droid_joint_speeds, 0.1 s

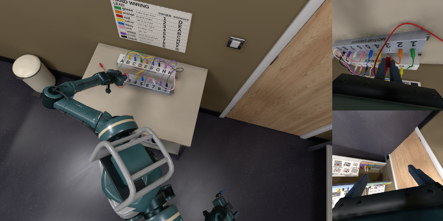R joints 79 88 -109 136 -160 49 -103, 410 -329 98, 71 0 -71, 0 100 0, 110. L joints 67 135 -103 120 79 -17 14, 214 605 118, 59 24 -77, -37 93 1, 12. Torso joints 390. Base. Camera 95 -113 1344, 19 30 -93, 89 -46 3

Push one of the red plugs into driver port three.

[-0.01, 0.01, -0.01, -0.01, 0.00, -0.03, 0.00, 0.00, 0.64, -0.32, -0.46, -0.34, -0.78, 0.06, 0.53, 1.00, 0.001, 0.000, 0.000, 0.00]
